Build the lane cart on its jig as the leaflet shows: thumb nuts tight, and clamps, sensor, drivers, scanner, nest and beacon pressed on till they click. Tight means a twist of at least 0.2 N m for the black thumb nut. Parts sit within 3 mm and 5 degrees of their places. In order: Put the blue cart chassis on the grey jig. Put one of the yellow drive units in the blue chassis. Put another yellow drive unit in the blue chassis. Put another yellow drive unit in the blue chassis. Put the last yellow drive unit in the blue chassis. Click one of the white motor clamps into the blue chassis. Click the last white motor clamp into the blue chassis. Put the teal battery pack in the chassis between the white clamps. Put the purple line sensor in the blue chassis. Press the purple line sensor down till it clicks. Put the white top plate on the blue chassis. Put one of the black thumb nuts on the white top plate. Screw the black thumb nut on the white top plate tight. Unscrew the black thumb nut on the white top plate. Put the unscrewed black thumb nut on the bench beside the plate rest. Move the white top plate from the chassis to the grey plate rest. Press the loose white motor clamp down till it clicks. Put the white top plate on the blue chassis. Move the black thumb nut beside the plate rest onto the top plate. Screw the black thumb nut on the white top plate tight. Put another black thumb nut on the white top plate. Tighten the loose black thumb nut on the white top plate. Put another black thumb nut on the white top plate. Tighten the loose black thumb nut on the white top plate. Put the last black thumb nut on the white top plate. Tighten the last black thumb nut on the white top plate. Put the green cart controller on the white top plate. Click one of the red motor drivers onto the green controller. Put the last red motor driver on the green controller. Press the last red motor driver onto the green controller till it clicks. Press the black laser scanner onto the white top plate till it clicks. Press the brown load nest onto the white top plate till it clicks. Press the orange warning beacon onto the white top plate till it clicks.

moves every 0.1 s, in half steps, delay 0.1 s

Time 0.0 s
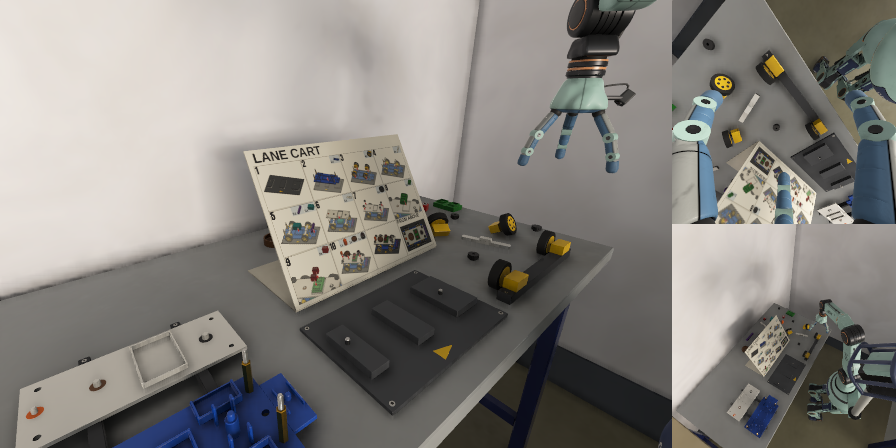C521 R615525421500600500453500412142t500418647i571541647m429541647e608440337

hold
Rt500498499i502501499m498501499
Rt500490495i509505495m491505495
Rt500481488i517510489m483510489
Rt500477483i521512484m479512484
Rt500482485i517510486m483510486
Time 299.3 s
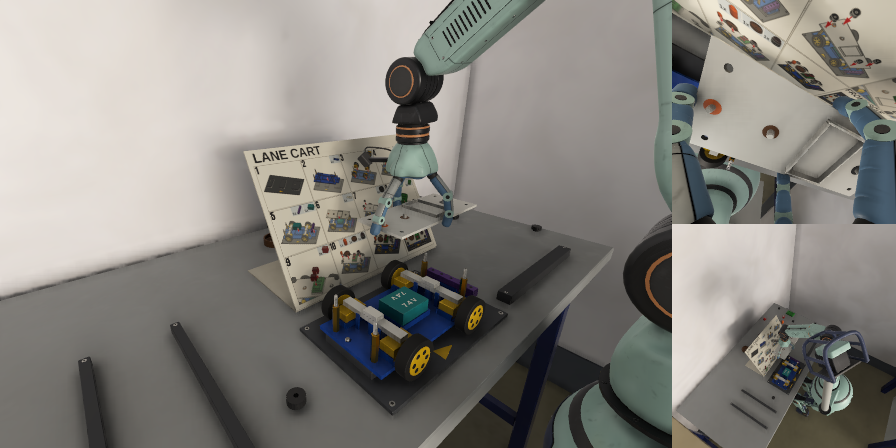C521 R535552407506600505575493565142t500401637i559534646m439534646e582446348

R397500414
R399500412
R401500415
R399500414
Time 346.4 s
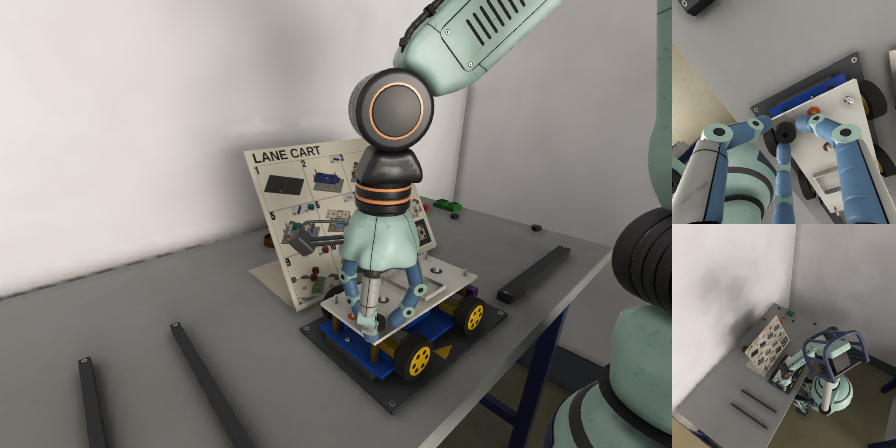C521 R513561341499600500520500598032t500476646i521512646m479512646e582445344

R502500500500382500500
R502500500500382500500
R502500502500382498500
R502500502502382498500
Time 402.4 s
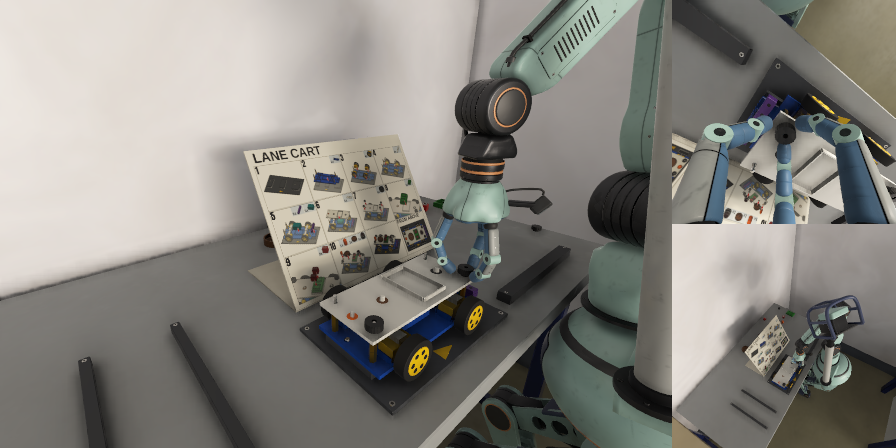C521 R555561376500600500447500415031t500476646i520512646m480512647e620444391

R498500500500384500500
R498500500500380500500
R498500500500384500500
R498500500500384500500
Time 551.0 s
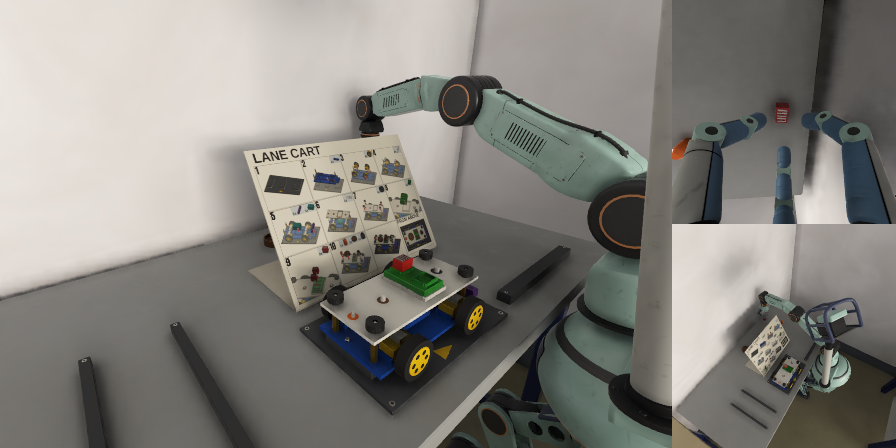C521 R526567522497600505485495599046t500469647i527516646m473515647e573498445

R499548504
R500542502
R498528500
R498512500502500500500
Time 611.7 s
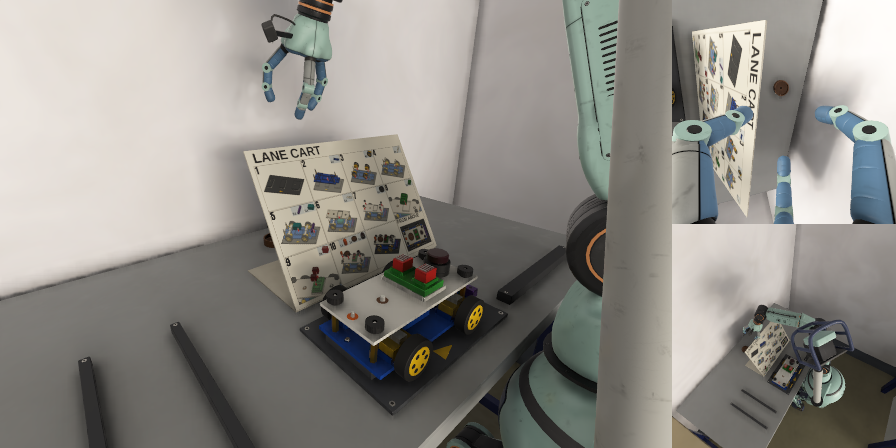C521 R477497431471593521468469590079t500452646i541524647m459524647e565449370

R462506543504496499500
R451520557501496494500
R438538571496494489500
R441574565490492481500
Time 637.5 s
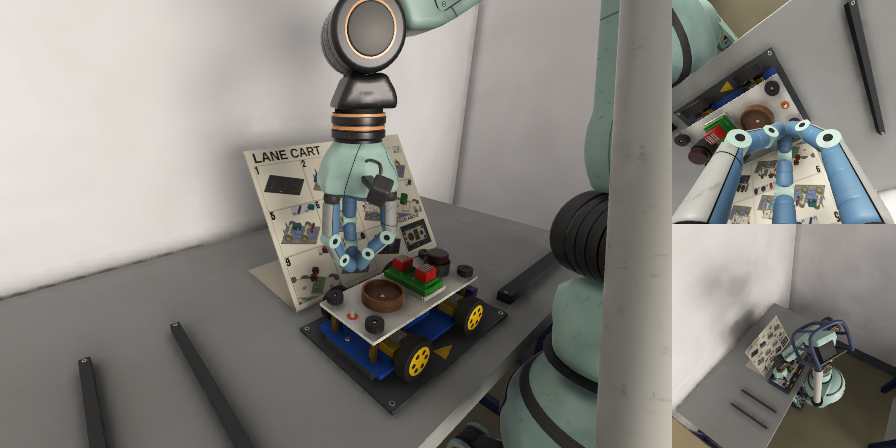C521 R507541349499600500406499534000t500494646i507504647m494505648e585444362

R498466500i496499498
R500484500
R500496500
hold
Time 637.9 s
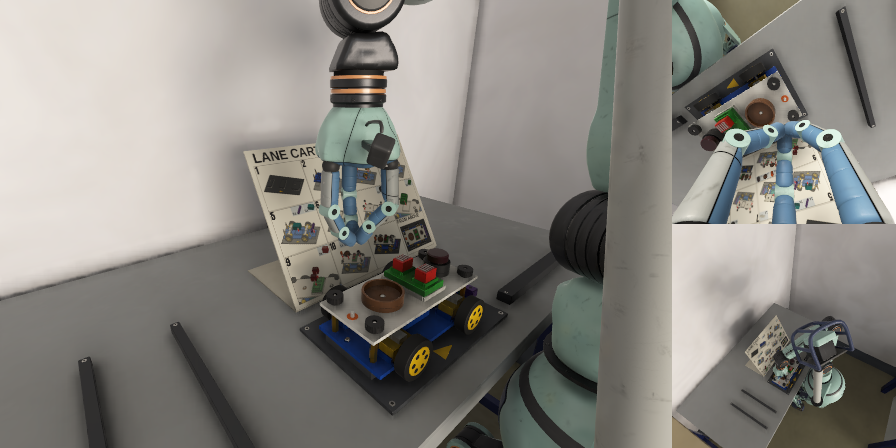C521 R507535349500600500406500534000t500493645i507504646m493505647e588444362

hold
Ri496498498
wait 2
R513502527t500500499i498500499m503499498
R527504559500502500500t500490501i506504500m494505500
R541504586t500480501i514509500m484510500
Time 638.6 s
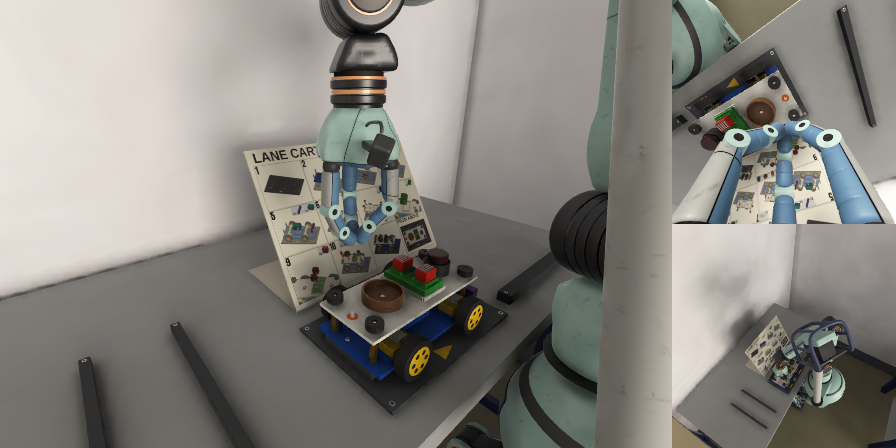C521 R508535351500600500406500534000t500493645i507504646m493505647e589444362

R550504604500502500500t500478501i517510500m481511500
R554506613500504498500t500486500m486508500
R557506618502504498500m493503500
R555506618502504498500t500499500
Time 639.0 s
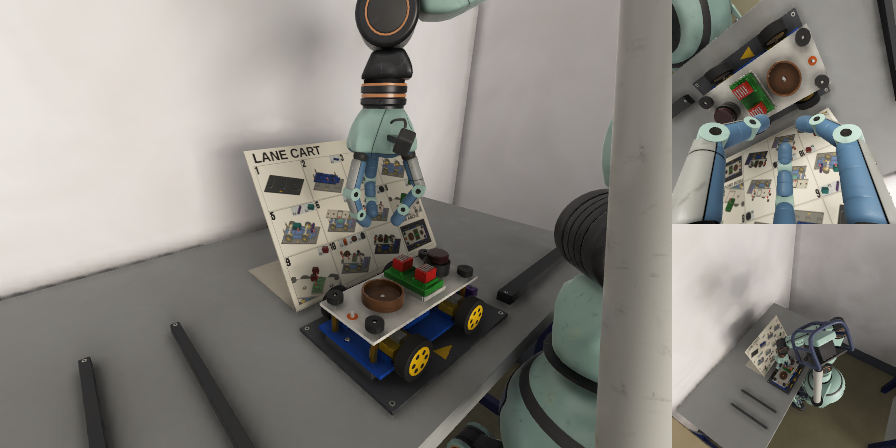C521 R518536373500600499407500536038t500471646i522513646m477515647e597444356

R555506616502504498500t500501500i501500500
R555506618
R555506618504502499500
R557508620502504498500
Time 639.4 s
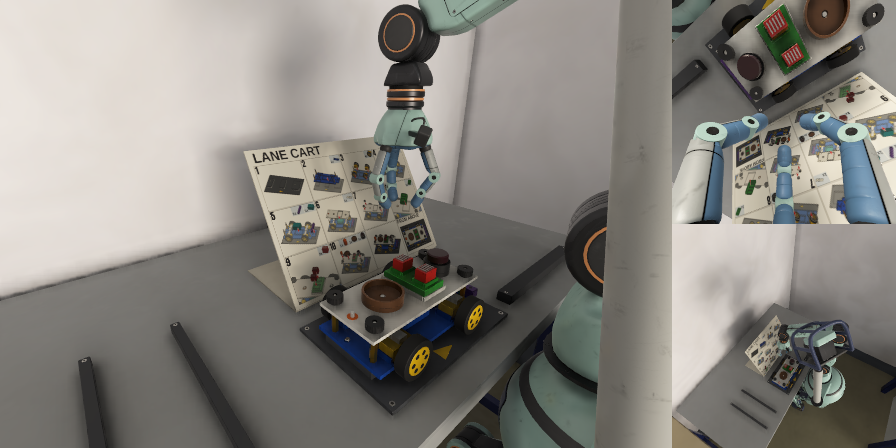C521 R530537398500600499407500538042t500471646i525515646m475515647e593443348

R555508618502504498500t500501500i499499500m501499499
R555508618502504498500
R557506618
R557506620502504498500
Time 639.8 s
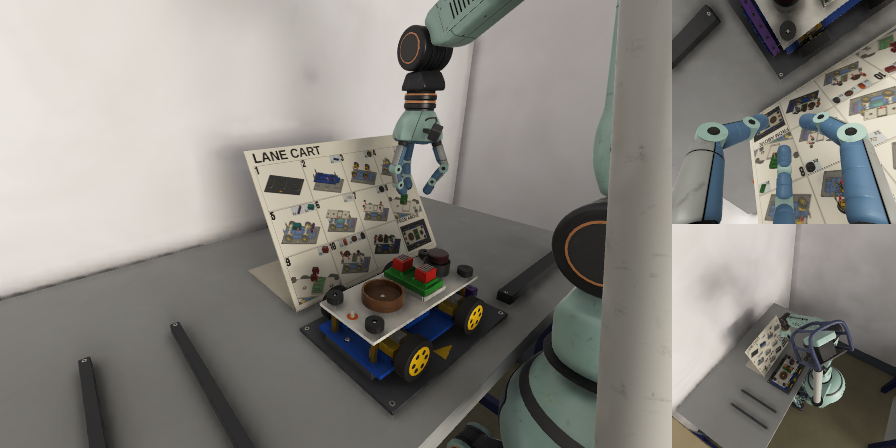C521 R542539424499600499409500541040t500472646i524514646m476514646e581444354

R557508620
R555508620503504496500
R553508617
R553510617502502498500
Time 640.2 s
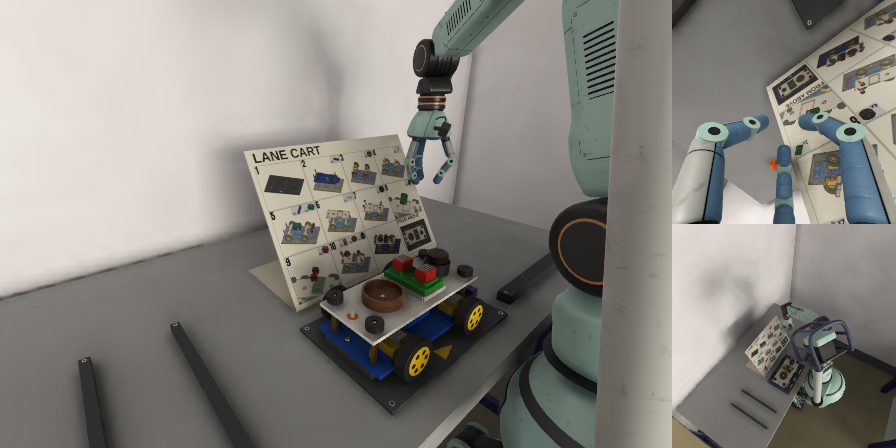C521 R555540453500600499410501543040t500472646i524514646m476514646e574449377

R550514621502504500500
R544520620
R535526616502504498500
R521530596
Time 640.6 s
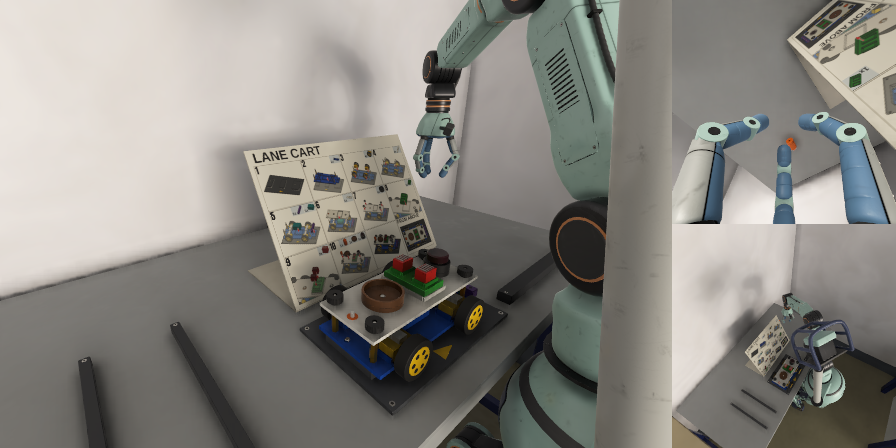C521 R565543475500600498411500545040t500472646i524514646m476514646e574457393

R505532573
R495534554504502501500
R489538545
R486550538502502498500
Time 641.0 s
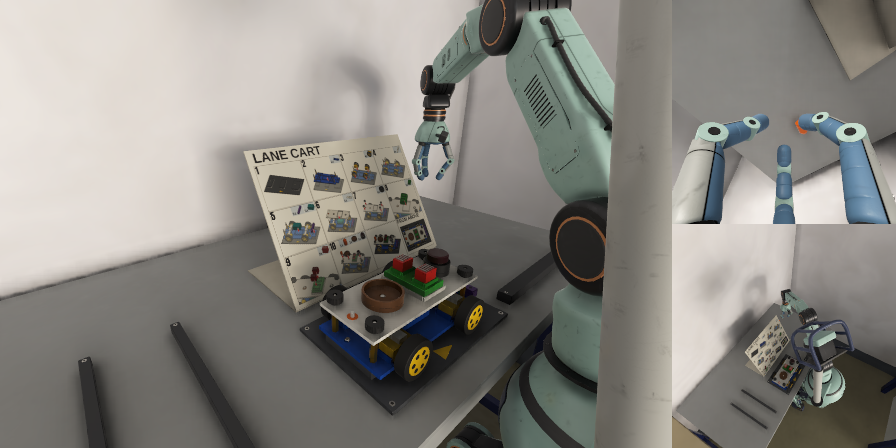C521 R567549492500600499412500547040t500472646i524514646m476514646e575468409

R487560532
R492550521
R498530508
R500514500
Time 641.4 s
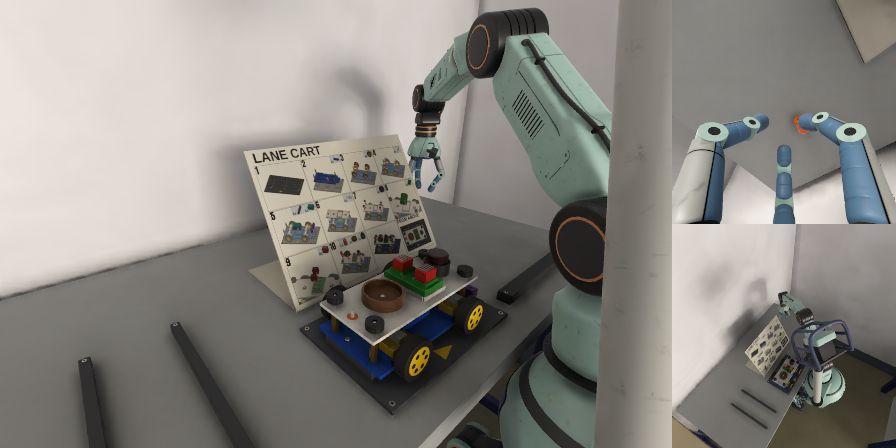C521 R565561499501600499412501547040t500472646i524514646m476514646e573475416

hold
hold
hold
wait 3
R500484500500522500500t500497500i503502500m497501500
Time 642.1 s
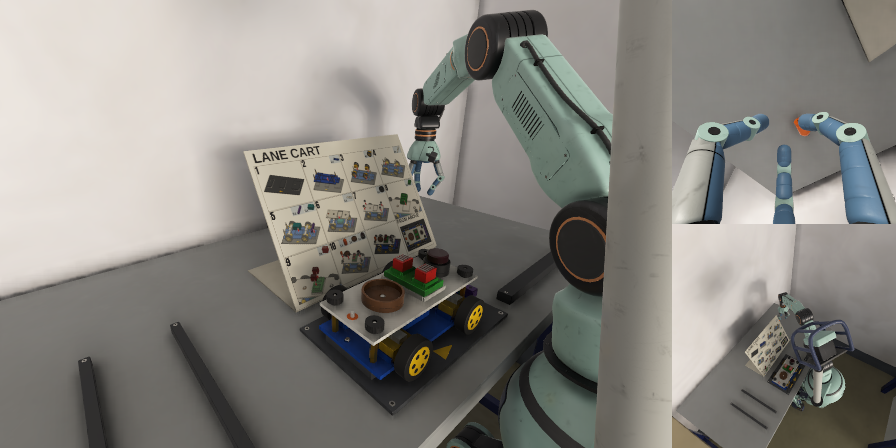C521 R565562499501600500412500547040t500472646i524514646m476514646e573476416

R500468502500548500500
R500454502500570500500
R497448504500586500500
R495450505500592500500
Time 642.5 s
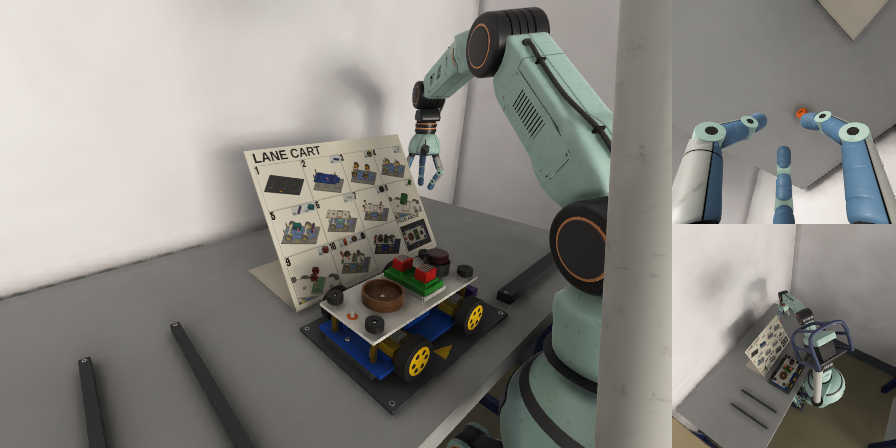C521 R565556499500600500432500573045t500469646i527515646m474515646e574475415

R494454507500596500500
R492466511500592500500
R491478512500586500500
R489490514500574500500
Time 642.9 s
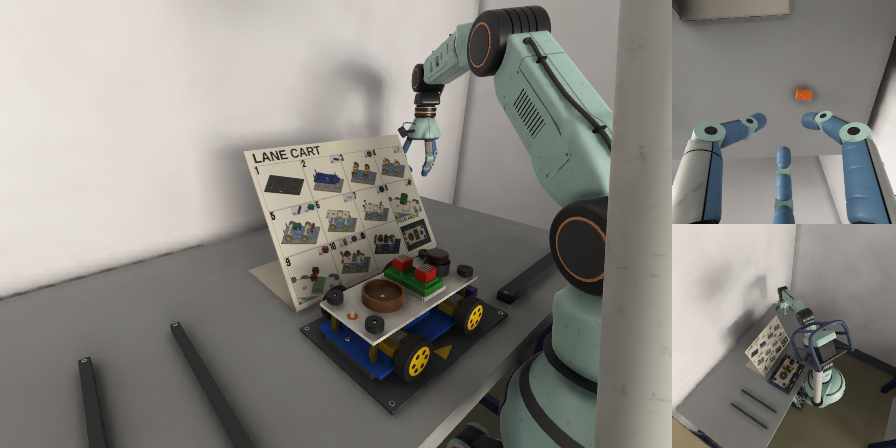C521 R563546501500600500495500600046t500469646i527516646m473515646e574475416

R489496514500566500500
R487500516502572500500
R484502519502586500500
R484500519500590500500
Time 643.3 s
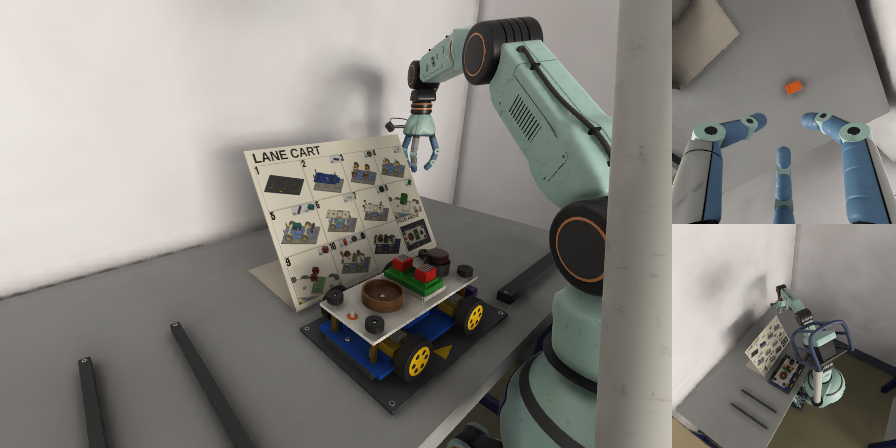C521 R561545504500600500549500587046t500469646i527516646m473515646e573478418

R484500519500590500500
R486502518500578500500
R489504514500564500500
R489510512502568500500
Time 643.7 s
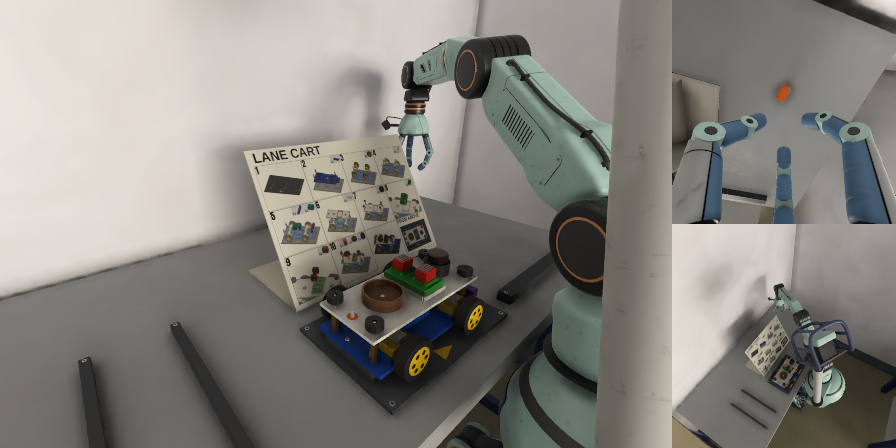C521 R557545508500600499592500540046t500469646i527516646m473515646e572485423

R489518512500580500500
R492532511500588500500
R492546509500594500500
R495554505500596500500
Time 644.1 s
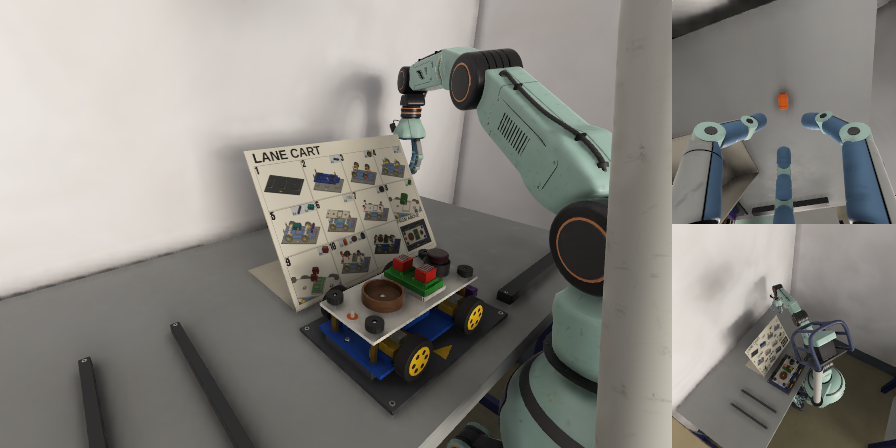C521 R555549511500600499598500482046t500469646i527516646m473515646e571489426

R497560504500592500500
R498556502502578500500
R498548500502564500500
R500532500500544500500
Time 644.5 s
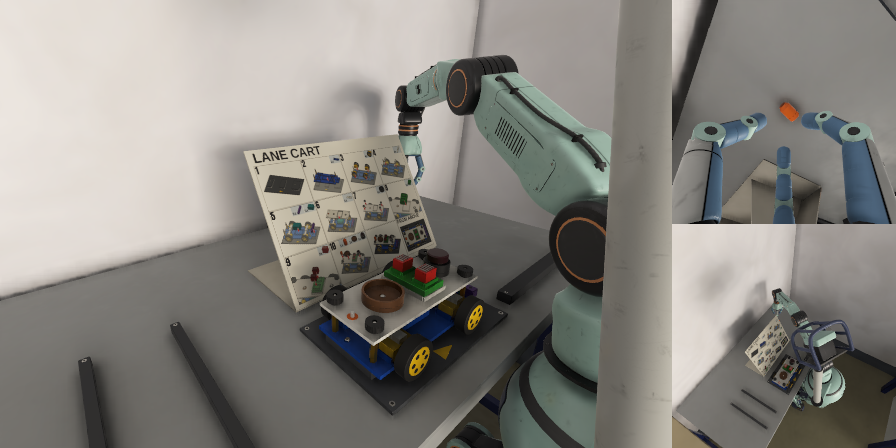C521 R554561512499600500566500425046t500469646i527516646m473515646e570491427

R502518500500524500500
R500508500500510498500
hold
R500500500500500500500
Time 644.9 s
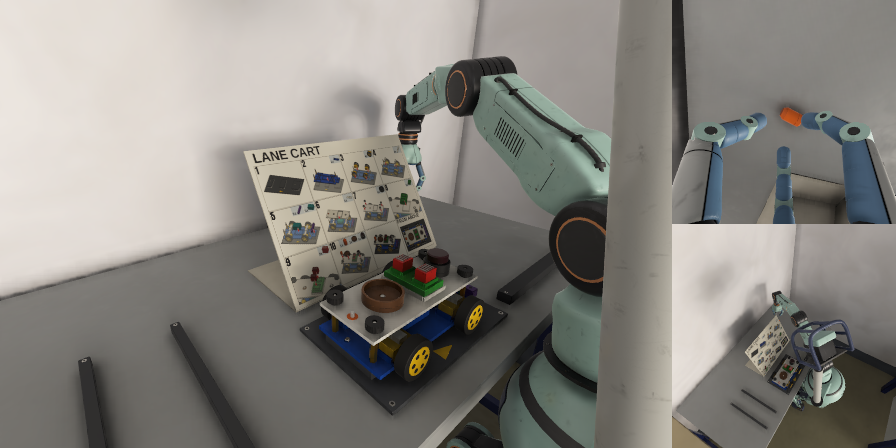C521 R554566512500600500547500412046t500469646i527516646m473515646e570492427

hold
hold
hold
R500522498
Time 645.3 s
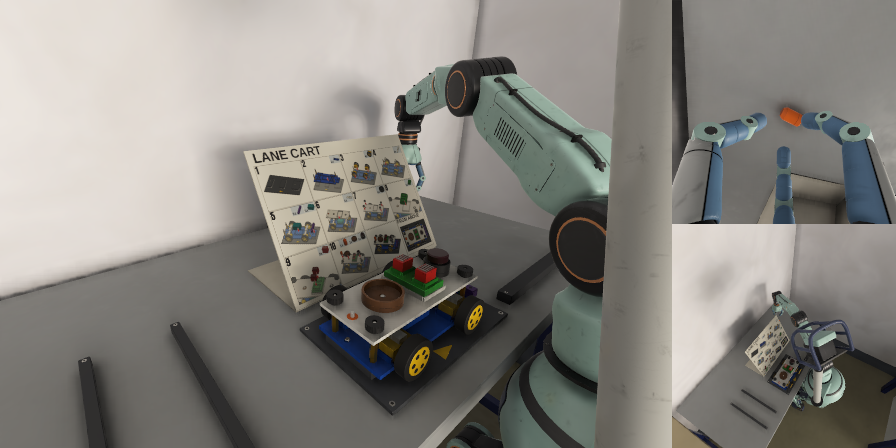C521 R554566512500600500547500412046t500469646i527516646m473515646e570492427

R499546496
R498554498500498500500
R500552498
R500538498
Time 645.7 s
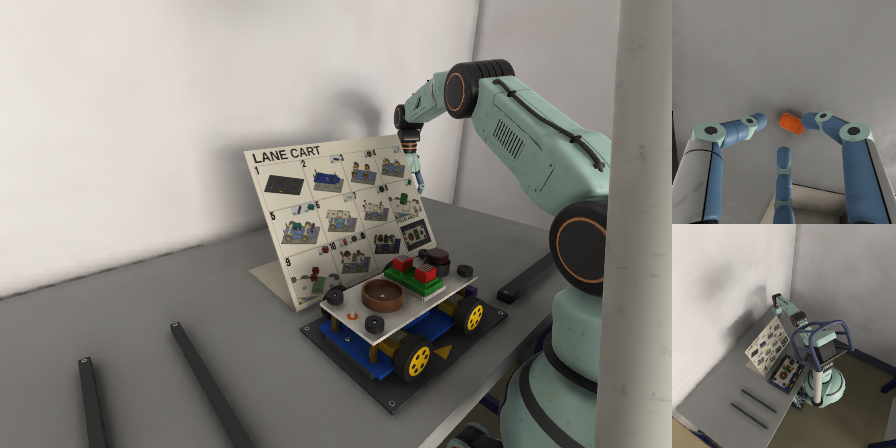C521 R554574511500600500548500412046t500469646i527516646m473515646e569493428

R500520500
R500510500
hold
hold
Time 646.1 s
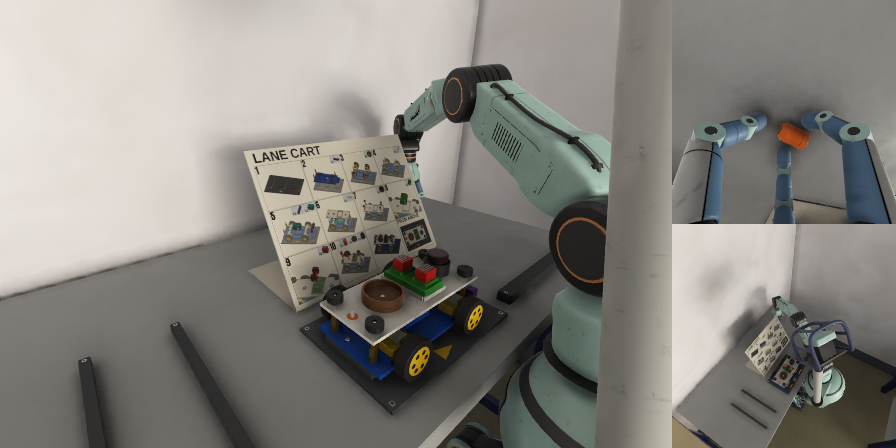C521 R554580511500600500548500412046t500469646i527516646m473515646e569495429

hold
Rt500499500i497498501m504498501
hold
Ri497498501
Ri496498501m504498501
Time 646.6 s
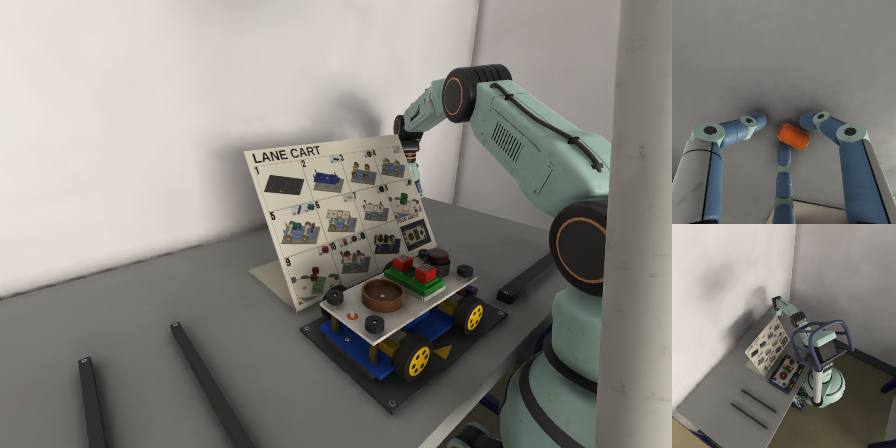C521 R554580511500600500548500412043t500468646i525514647m476514647e569495429

Rm504498501
Ri496498500
Ri495497500m505497500
Ri495497499m506497499
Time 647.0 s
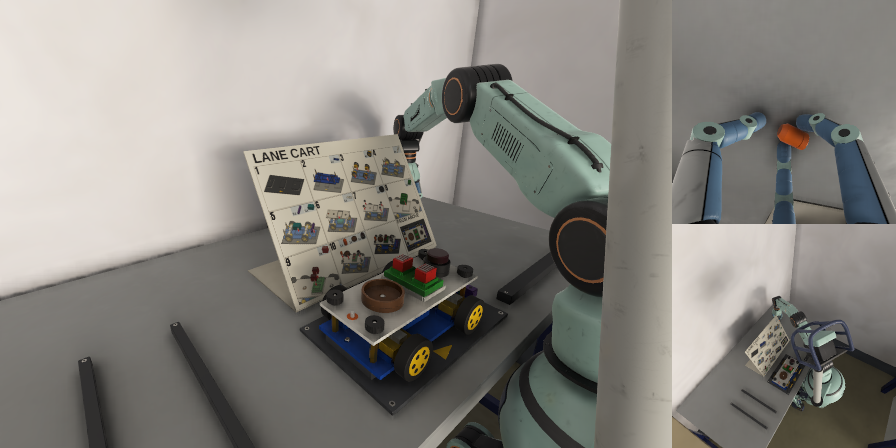C521 R554580511500600500548500412037t500468646i521512648m480512648e569495429

Ri495497499m506497498
Ri494497499m505497499
Rm507496498
Ri493498499
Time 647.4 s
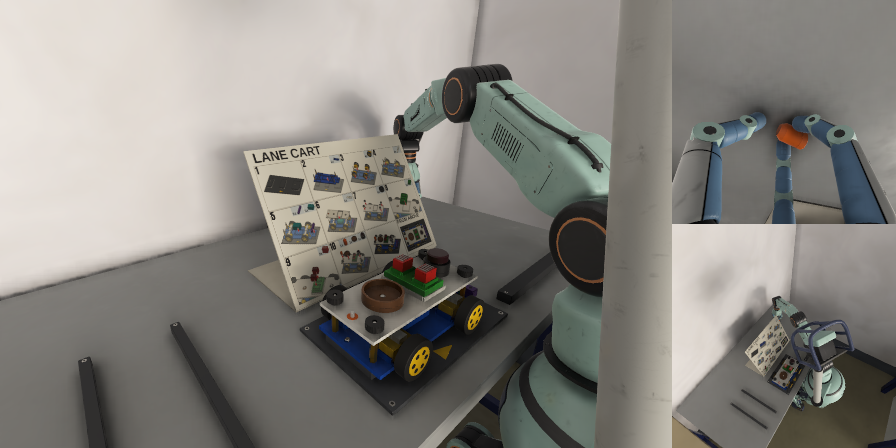C521 R554580511500600500548500412031t500468646i518509648m483509648e569495429

R500498500504500501500i492498497m509498496
R500482500517500508500i490498496m510499496
R500466498531500517500i490499496m511500496
R501462494545500528500i489500496m511501496
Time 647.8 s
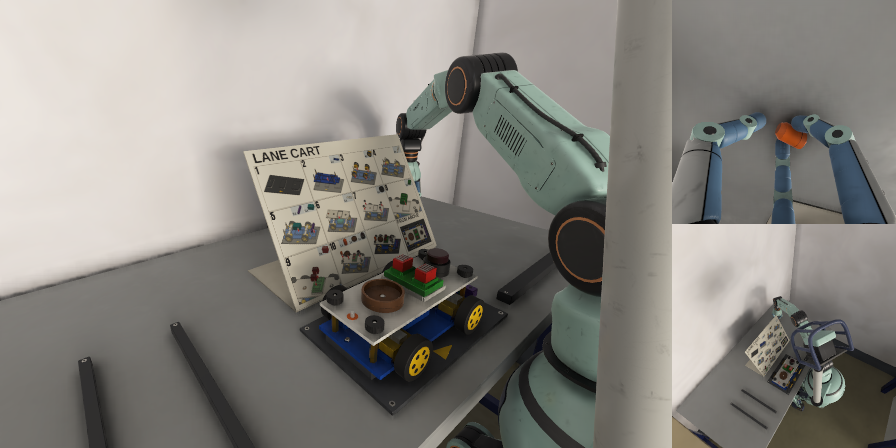C521 R554578511495600508548510413029t500468646i517509648m484507647e569490426

R500468492556500534500
R504478493553500528500
R507488495541502519500
R504498499527500516500
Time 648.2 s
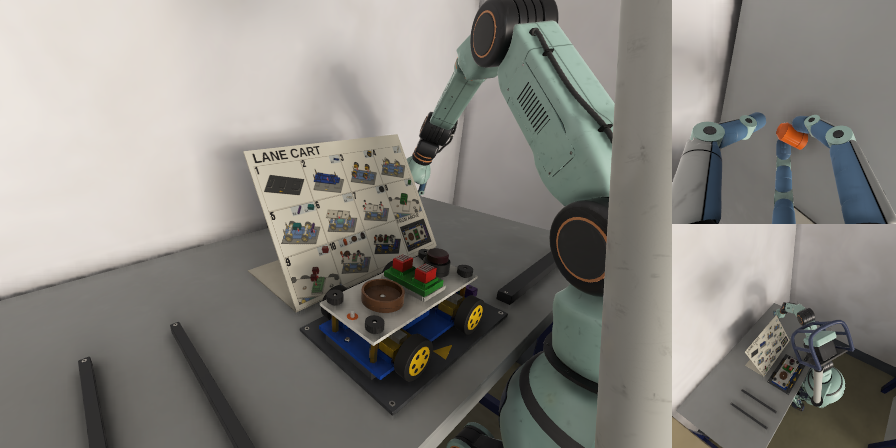C521 R554571511476586544542550424030t500468646i517510648m485508647e573471412

R502502498523500515500
R500502498524500513500
R501500496524500513500
R500502498527500516500
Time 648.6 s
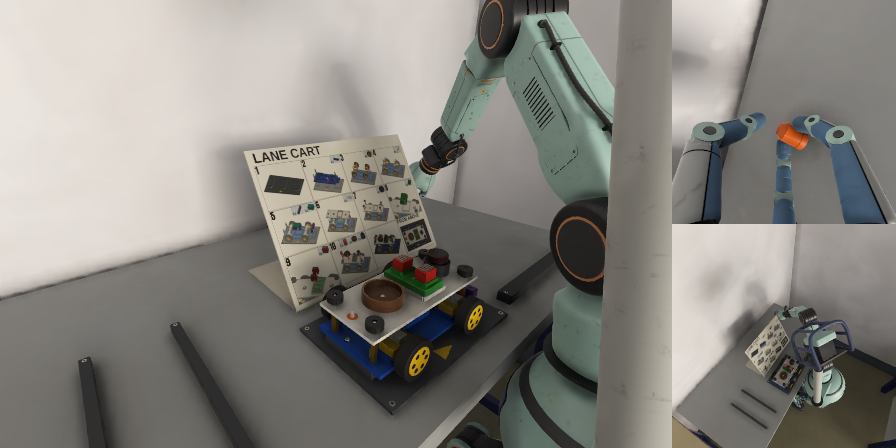C521 R554571511467574559535567435030t500468646i517510648m485508647e575468409

R500506500533500517500
R502508500537500518500
R504508501539500520500
R502510500540500523500
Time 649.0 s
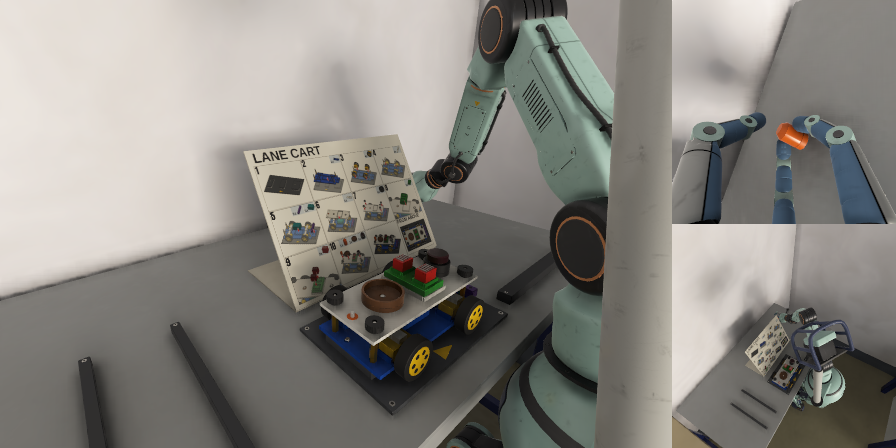C521 R554572511459553574525585454030t500468646i517510648m485508647e576469411

R500514502542500523500
R500516500542500523500
R500514500535500518500
R500508500522500511500
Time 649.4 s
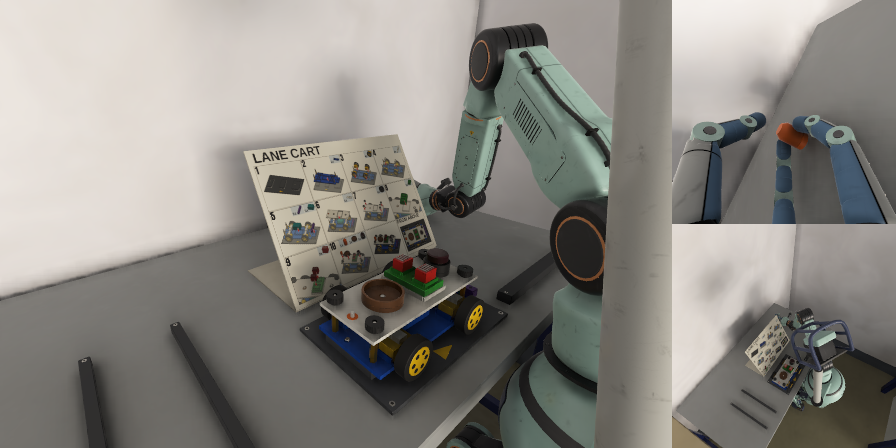C521 R554574511453522586511598481030t500468646i517510648m485508647e577480421

R498504500511500506500
hold
hold
hold
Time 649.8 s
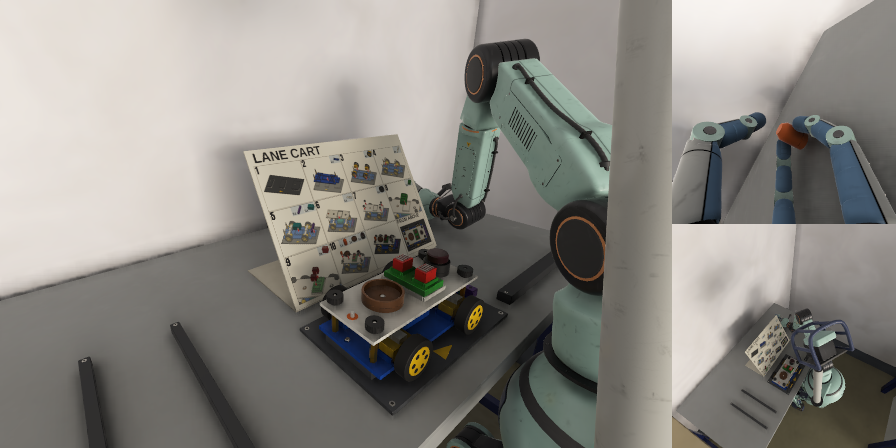C521 R554574511453514587507599488030t500468646i517510648m485508647e577485425

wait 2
R500504500
R500510500
R500512500
R500512500
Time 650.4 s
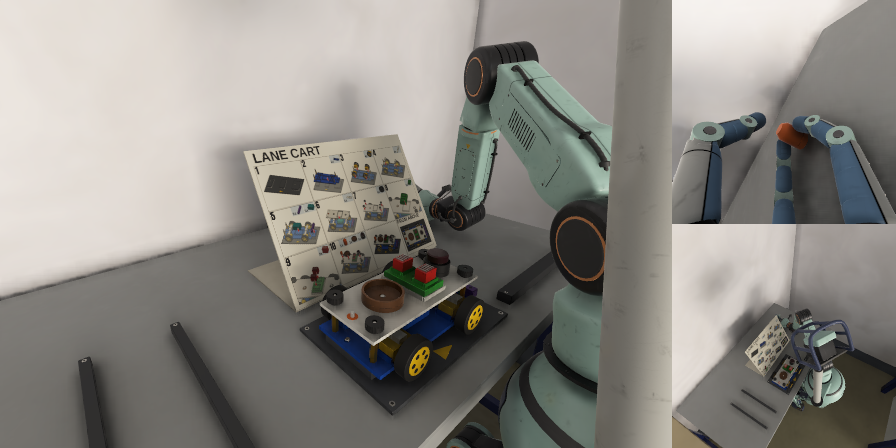C521 R554576511453514587507599488030t500468646i517510648m485508647e577486425

R500512500
R500498500
hold
hold
